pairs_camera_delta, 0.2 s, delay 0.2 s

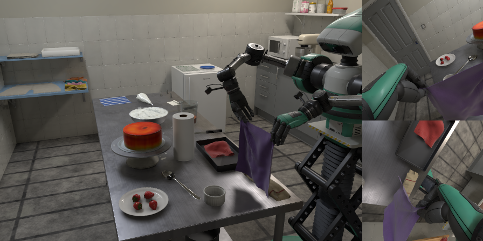R 277 3 1381, 36 78 -51, 22 46 86, 0, tips 14 42 124, 23 50 126, 4 48 126, -12 47 121, -28 49 109. L 350 71 1189, -37 86 35, 87 18 46, 0, tips 14 -40 125, 21 -49 125, 5 -48 126, -13 -47 122, -28 -49 109. Base. Camera 1594, -1 -94 -34

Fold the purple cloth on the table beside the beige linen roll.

R: position x=+0 y=+4 z=+3 rotation rx=+0.6 ry=+1.8 rz=-1.5 thumb thumb_x=+3 thumb_y=+17 thumb_z=-7 index index_x=-4 index_y=-12 index_z=-5 middle middle_x=+0 middle_y=-6 middle_z=-4 ring ring_x=+0 ring_y=+1 ring_z=+1 little little_x=+0 little_y=+1 little_z=+0 | L: position x=+1 y=+3 z=+3 thumb thumb_x=+3 thumb_y=-20 thumb_z=-8 index index_x=-1 index_y=+11 index_z=-5 middle middle_x=+0 middle_y=+5 middle_z=-3 ring ring_x=+0 ring_y=+0 ring_z=+0 little little_x=+0 little_y=-1 little_z=+0
